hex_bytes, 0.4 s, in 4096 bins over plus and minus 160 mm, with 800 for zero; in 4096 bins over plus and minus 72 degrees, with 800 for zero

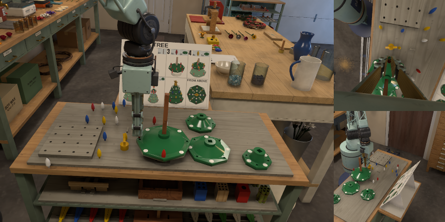R -66 510 710, 0 100 0, -2 0 100, 13. Camera 613, 3 52 85, 100 -6 0

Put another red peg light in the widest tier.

7E37FF84C800800800F32
